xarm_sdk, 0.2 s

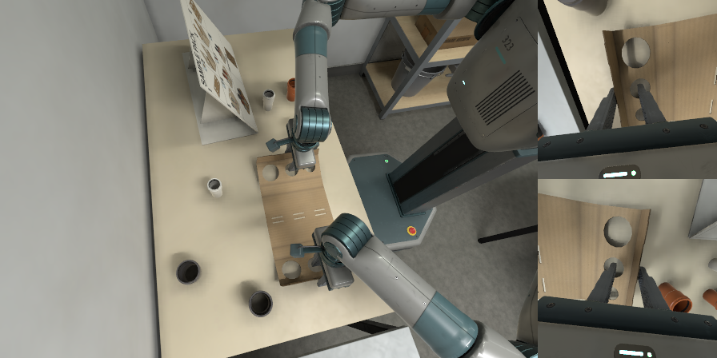R 594 6 40, 1 -17 -98, 4 -98 17, 44. L 581 345 38, 0 18 -98, 4 -98 -18, 41. Camera 765 365 779, -12 -38 -92, -99 15 6
right.set_servo_cartesian([594.2, 5.5, 39.6, 169.9, -0.3, 2.2])
right.set_gripper_position(292)
left.set_servo_cartesian([580.5, 345.2, 37.6, -169.6, -0.3, 2.3])
left.set_gripper_position(274)

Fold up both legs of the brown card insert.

right.set_servo_cartesian([593.2, 13.7, 42.9, 176.9, 0.1, 2.2])
right.set_gripper_position(471)
left.set_servo_cartesian([580.1, 335.8, 41.5, -176.9, -0.1, 2.3])
left.set_gripper_position(466)
